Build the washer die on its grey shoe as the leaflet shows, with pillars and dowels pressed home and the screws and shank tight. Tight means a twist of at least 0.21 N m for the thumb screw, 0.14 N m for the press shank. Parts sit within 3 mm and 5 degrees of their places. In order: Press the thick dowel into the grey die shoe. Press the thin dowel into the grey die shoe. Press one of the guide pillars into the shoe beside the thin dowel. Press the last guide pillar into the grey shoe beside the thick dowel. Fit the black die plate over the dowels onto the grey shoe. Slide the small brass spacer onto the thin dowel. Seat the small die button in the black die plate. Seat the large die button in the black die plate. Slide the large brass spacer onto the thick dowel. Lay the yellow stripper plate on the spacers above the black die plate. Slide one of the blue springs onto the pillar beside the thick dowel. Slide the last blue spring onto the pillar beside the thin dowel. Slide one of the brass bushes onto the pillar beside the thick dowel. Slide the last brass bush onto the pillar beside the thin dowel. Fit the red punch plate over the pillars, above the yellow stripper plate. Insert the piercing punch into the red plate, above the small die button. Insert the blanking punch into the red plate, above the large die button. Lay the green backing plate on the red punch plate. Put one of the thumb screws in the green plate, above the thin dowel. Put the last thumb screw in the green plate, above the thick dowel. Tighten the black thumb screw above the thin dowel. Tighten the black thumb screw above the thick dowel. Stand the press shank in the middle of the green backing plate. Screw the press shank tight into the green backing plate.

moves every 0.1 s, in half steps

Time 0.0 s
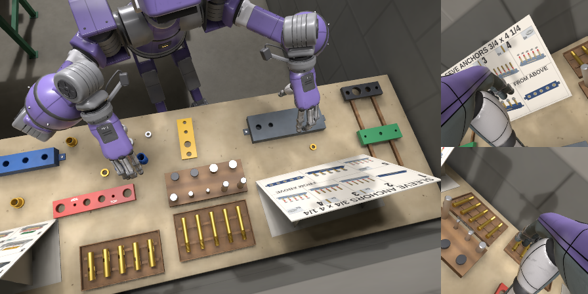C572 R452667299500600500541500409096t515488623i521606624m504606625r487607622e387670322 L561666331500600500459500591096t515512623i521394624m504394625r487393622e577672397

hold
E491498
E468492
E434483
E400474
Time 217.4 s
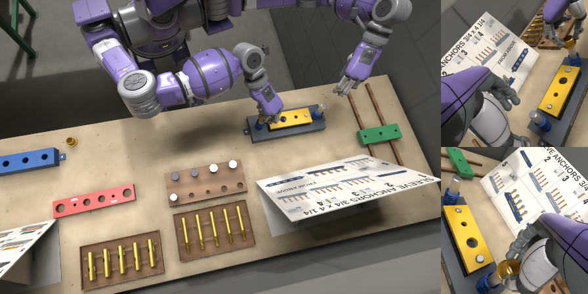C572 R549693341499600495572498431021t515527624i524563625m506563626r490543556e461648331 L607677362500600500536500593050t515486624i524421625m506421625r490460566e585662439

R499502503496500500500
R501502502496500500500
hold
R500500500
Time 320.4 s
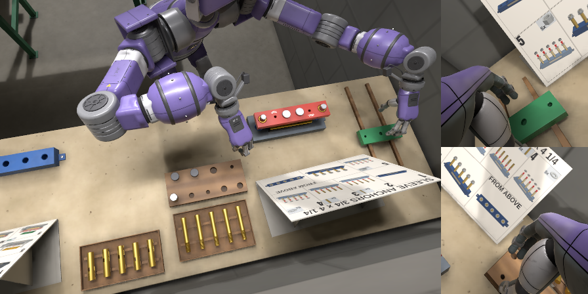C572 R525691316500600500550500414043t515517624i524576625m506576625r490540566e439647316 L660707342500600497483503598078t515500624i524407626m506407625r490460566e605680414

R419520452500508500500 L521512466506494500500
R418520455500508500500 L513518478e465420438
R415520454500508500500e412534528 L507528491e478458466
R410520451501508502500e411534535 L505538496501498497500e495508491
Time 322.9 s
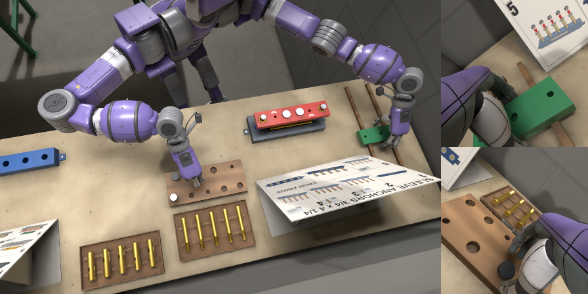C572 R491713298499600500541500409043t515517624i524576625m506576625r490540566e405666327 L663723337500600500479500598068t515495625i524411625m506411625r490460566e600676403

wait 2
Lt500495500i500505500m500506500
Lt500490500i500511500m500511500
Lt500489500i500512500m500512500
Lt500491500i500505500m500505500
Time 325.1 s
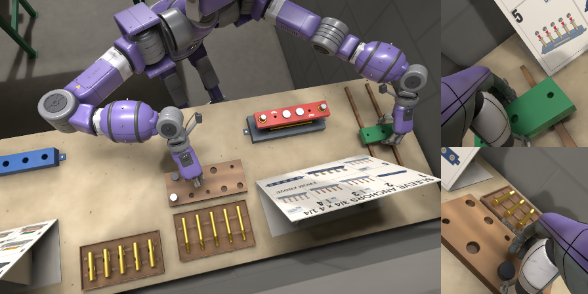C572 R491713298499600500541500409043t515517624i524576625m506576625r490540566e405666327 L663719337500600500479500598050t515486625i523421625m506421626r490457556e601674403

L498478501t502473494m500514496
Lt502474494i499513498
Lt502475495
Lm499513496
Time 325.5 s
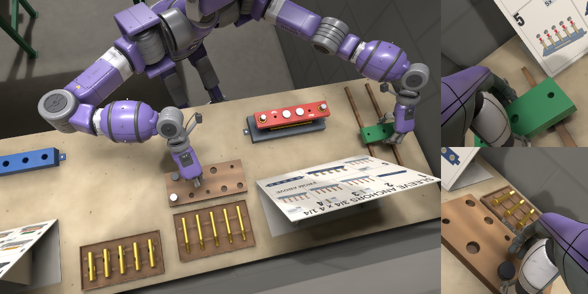C572 R491713297499600500541500409043t515517624i524576625m506576625r490540566e405666327 L663718337500600500480500598051t516486625i524421626m506421626r490457556e601674403

hold
hold
L498490501t501473494
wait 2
L498490501t501472494i499514498m500515496
hold
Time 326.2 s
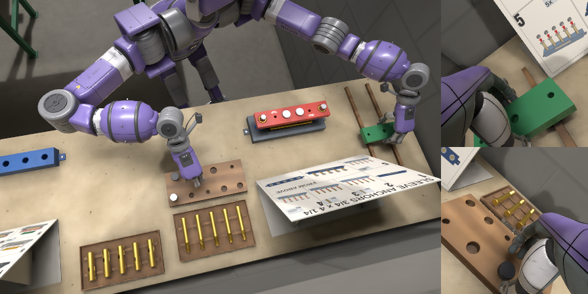C572 R491713298499600500541500409043t515517624i524576625m506576625r490540566e405666327 L663717337500600500480500598050t516486625i524421626m506421626r490457556e601674403

L496490501
L497480503
L497468508
L494450511
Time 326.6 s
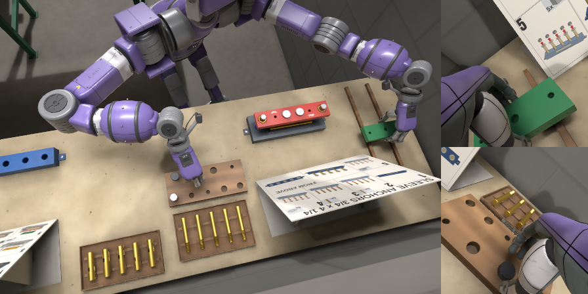C572 R491713297499600500541500409043t515517624i524576625m506576625r490540566e405666327 L663714338501600500479500598050t516486625i524421626m506421626r490457556e602675405

L486444514
L482440515
L478446515
L470444518t500473494m500514496e516510535
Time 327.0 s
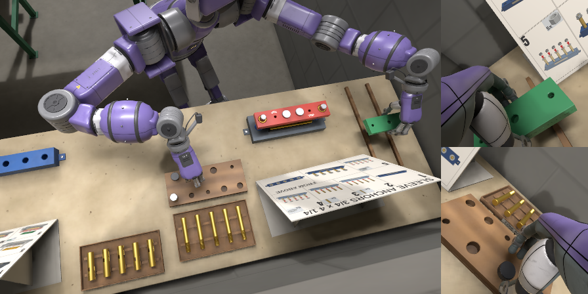C572 R491713298499600500541500409043t515517624i524576625m506576625r490540566e405666327 L659704341501600500479500598050t516486625i524421626m506421626r490457556e604678410

L457446521
L444446528
L435446527
L433452526
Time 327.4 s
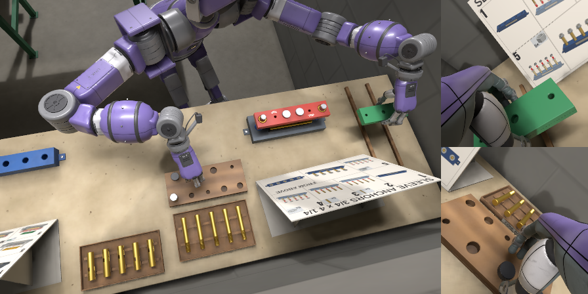C572 R491713298499600500541500409043t515517624i524576625m506576625r490540566e405666327 L648694346501600500479500598050t515486625i524421626m506421626r490457556e607683419

L431456521
L429462517
L425468510
L422474504
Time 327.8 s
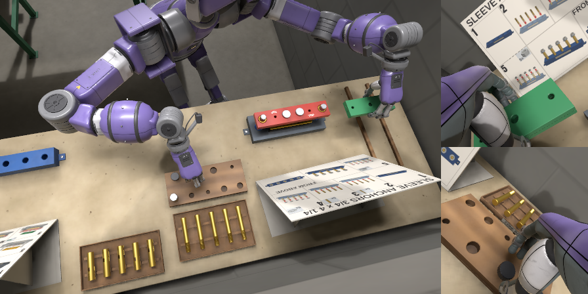C572 R491713298499600500541500409043t515517624i524576625m506576625r490540566e405666327 L633689349501600500479500598050t514486625i524421626m506421626r490457556e608687424

L419476501
L418484500
L416488498
L417492496e500502504
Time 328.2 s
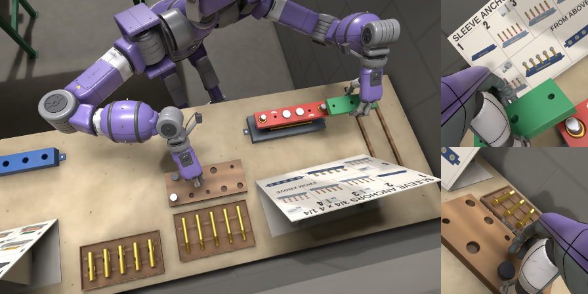C572 R491713298499600500541500409043t515517624i524576625m506576625r490540566e405666327 L616687349501600500479500598050t514486625i524421626m506421626r490457556e607690425

L419492495e503492507
L419490495e505484507
L419490495t503474495i499513498e504484499
L416490494e505478496
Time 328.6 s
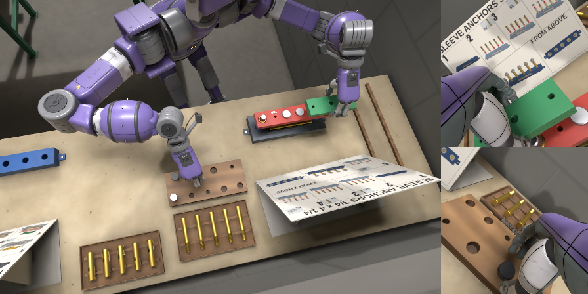C572 R491713298499600500541500409043t515517624i524576625m506576625r490540566e405666327 L600687348501600500479500598050t515486625i524421626m506421626r490457556e608688426

L419490495e502480489
L417490496e499482481
L421490494t501472494e498478479
L429494495e498480479
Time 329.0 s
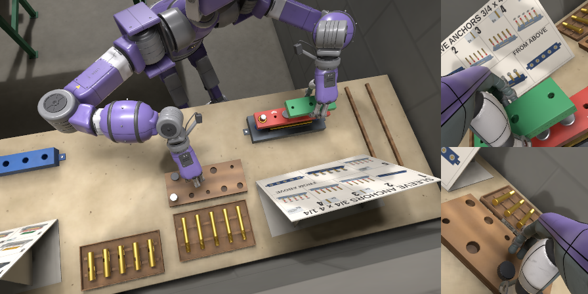C572 R491713298499600500541500409043t515517624i524576625m506576625r490540566e405666327 L585687347501600500479500598050t516486625i524421626m506421626r490457556e608684423

L441498497e500482483
L461506498e502488493
L478508500e503492503
L491512499e503500507
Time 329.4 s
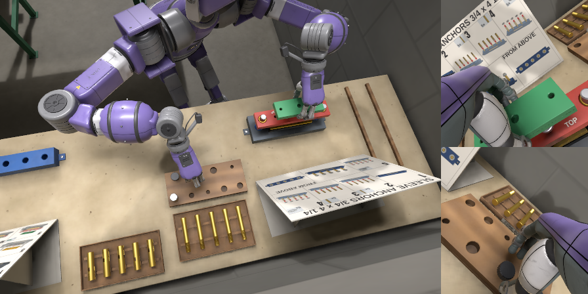C572 R491713297499600500541500409043t515517624i524576625m506576625r490540566e405666327 L576689346501600500479500598050t516486625i524421626m506421626r490457556e608682421

L496516500e500508506
L498518501e501512508
L499520503e502512510
L501520502e502512510
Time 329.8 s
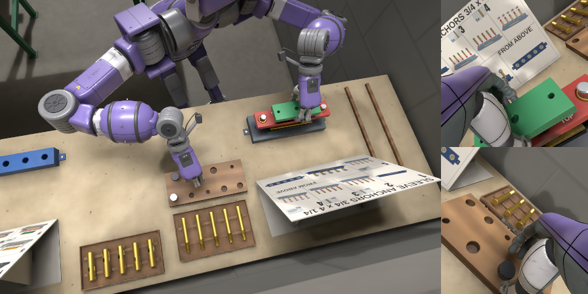C572 R491713298499600500541500409043t515517624i524576625m506576625r490540566e405666327 L575695346501600500480500598050t515486625i524421626m506421626r490457556e608684423

L500516500500498500500e500510506
L500506500e500506504
Le501502502
Lt501473494
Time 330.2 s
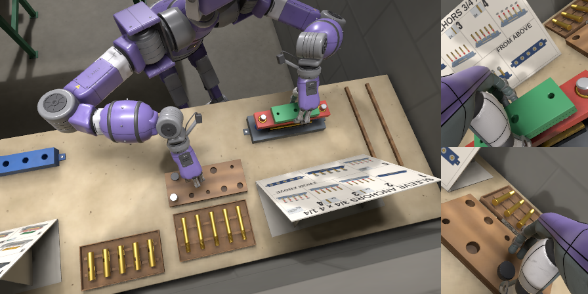C572 R491713298499600500541500409043t515517624i524576625m506576625r490540566e405665327 L576697346500600500479500598050t515486625i524421626m506421626r490457556e608686424

hold
L498494501
L496496501
L497498503500502500500
hold
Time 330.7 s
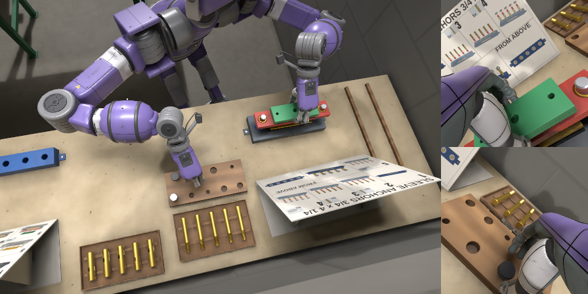C572 R491713298499600500541500409043t515517624i524576625m506576625r490540566e405666327 L575697346500600500479500598050t515486625i524421626m506421626r490457556e608686424

hold
hold
L498496501
L498500501
L498500501
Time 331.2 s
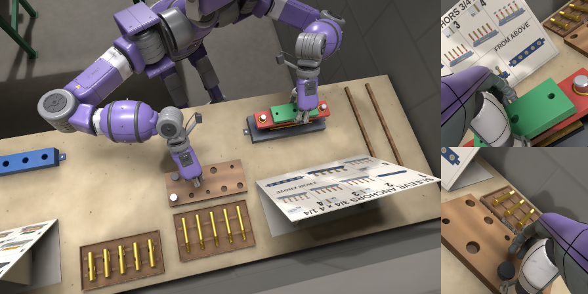C572 R491713298499600500541500409043t515517624i524576625m506576625r490540566e405666327 L575698347500600500480500598050t515486625i524421626m506421626r490457556e608687424

L498500501
L498500501
L498500501
L500500500499500498500
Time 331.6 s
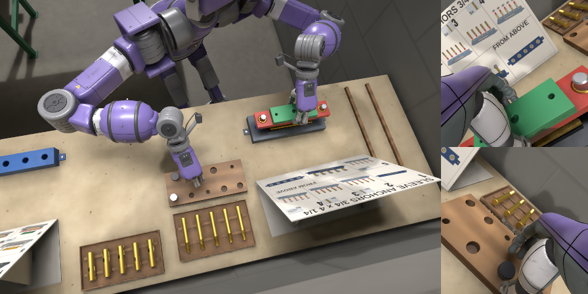C572 R491713298499600500541500409043t515517624i524576625m506576625r490540566e405666327 L575700347500600500479500598050t515486625i524421626m506421626r490457556e608688425

L501498502
L501504502t502476495i499513498m500514497
Lt502479496i499512498m500513497
Lt501481496i499511498m500512497
Lt501483497i499509498m500510497
L498510501t501488498i499507499m500508498
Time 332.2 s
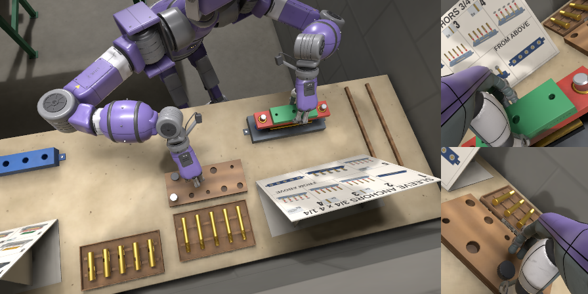C572 R491713298499600500541500409043t515517624i524576625m506576625r490540566e405666327 L575699347501600499479501598044t515483624i524424625m507424625r490457556e608687425

L500506500t500496500i500502500m500503500
L501500502t500501500i500499500m500499500
L502498499t500501500i500498500m500498500
L502498499t500501500i500498500m500497500
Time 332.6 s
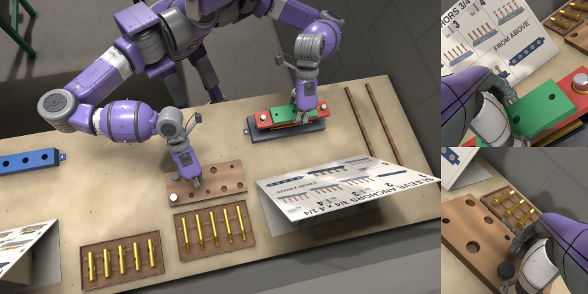C572 R491713298499600500541500409043t515517624i524576625m506576625r490540566e405666327 L575699347501600500479500598048t515485624i524422625m507422625r490457556e608687425

Lt500502500i500497500m500497500
Lt500505500i500494500m500495500r500501502
Lt500510500i500490500m500490500r500501505
Lt500510500i499491500m500491500r500502506
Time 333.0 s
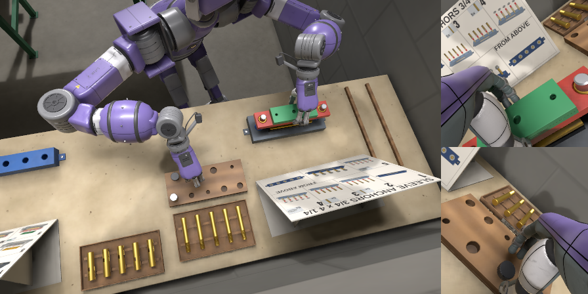C572 R491713298499600500541500409043t515517624i524576625m506576625r490540566e405666327 L575699346501600500479500598060t515491624i524415625m507416625r490458558e608687425

Lt500506500r500502506
Lr500501505
hold
hold
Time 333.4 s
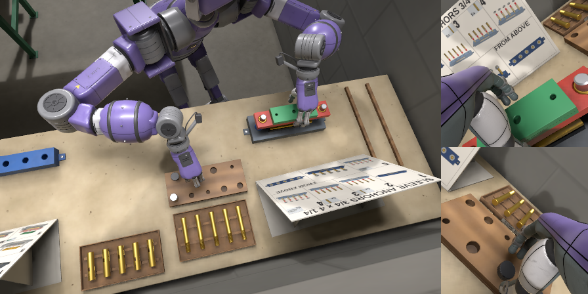C572 R491713298499600500541500409043t515517624i524576625m506576625r490540566e405666327 L575699346501600500479500598072t515497624i523410625m507410625r490460565e608687425

Lr500500501
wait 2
L502488499
L502472499
L505458502
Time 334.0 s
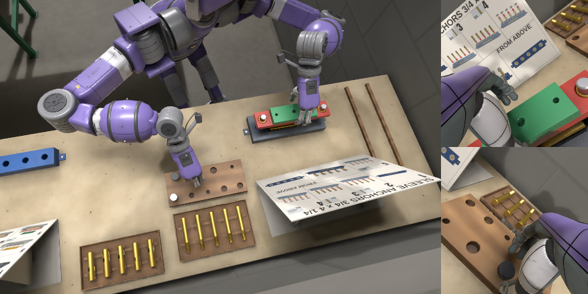C572 R491713298499600500541500409043t515517624i524576625m506576625r490540566e405666327 L576695346501600500479500598072t515497624i523410625m507410625r490460566e608686424

L509452507500502500500t500499500
L525456516498506501500t500494500i500503500m500503500r500500499
L543468528496510501500t500497500i500502500m500502500r501500500
L564480544496516500500t500494500i500503500m500503500r500499500
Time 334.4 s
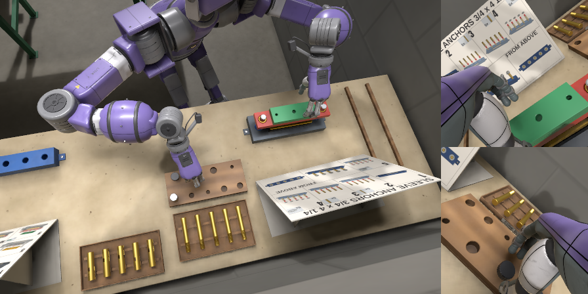C572 R491713298500600500541500409043t515517624i524576625m506576625r490540566e405666327 L582687350501600498485502599066t515493624i523412625m507412625r490460566e609682427

L577486554494520500500t500487500i500507500m500507499r500499498
L585488559494524500500t500499500i500501500m500501500r499500500
L587490558492524501500t500493500i500505500m500505500r500501500
L585494557492522501500t500503500i500502500m500502500r500501502e498492593
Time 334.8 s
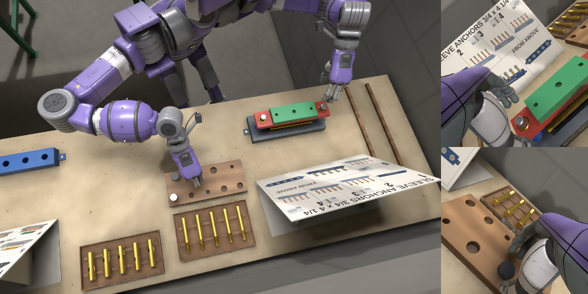C572 R491713298500600500541500409043t515517624i524576625m506576625r490540566e405666327 L597685361500600494499506600056t515487624i523416625m507416625r490460565e611682446

L581498559492522501500t499500500r500500501
L577500560492524501500t500499500i500501500m500501500
L577500560492524501500t500499500i500503500m500502500
L576506558492524501500t500497500i500502500
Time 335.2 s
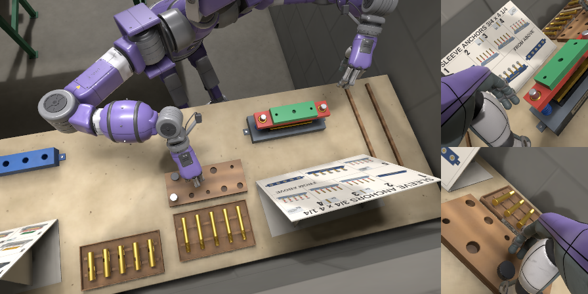C572 R491713298500600499541500409043t515517624i524576625m506576625r490540566e405666327 L613685373497599488516513598051t515485624i523419625m507419625r490460566e609681462

L574508559490524502500t501491499i500505500m500505500r500500498
L570508554492522501500t500499500i500501500m500501500r501500500
L563504546494520500500t500494499i500504499m500504499r500500499
L547502533496514500500t500503500i501500500m500501500r500500501
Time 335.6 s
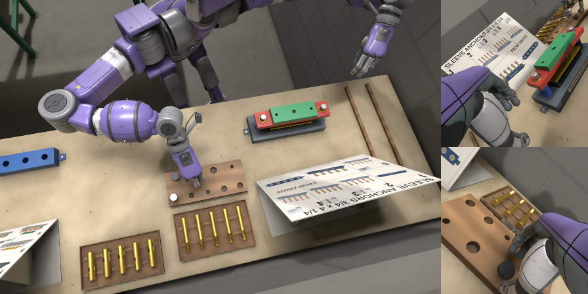C572 R491713298500600500541500409043t515517624i524576625m506576625r490540566e405666327 L629686385493598481532520593041t515480624i523424625m507423625r490460565e607680467

L530502521496510500500t500503500
L513502510m500499501
hold
Li499500500
L500500500
R500502500
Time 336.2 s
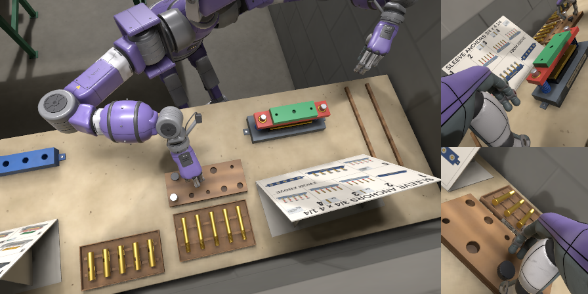C572 R491713298499600500541500409043t515517624i524576625m506576625r490540566e405666327 L631686386493598480535521591046t515484624i524422625m507423626r490460566e607680467

R500508500t500505500i499498500m500498500r500500499
R502516499t500502500i500498500r500499500
R502522499t500503500i500498500r500500499
R501520502t500507499i500496500m500496499r500501498
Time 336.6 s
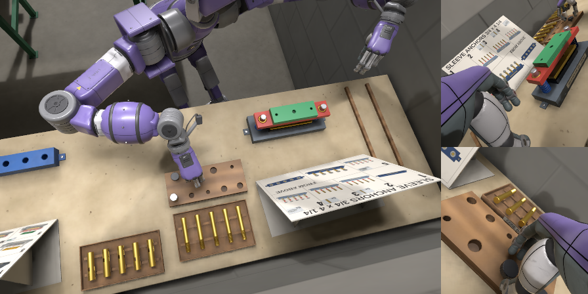C572 R491716297499600500541500409039t515520624i524574625m506574625r490540566e405667327 L631686386493598480535521591046t515484624i523422625m507423626r490460566e607680467

R499512503t500501500i500499500m500499500r500501500
Rt500498500r500500501
hold
hold
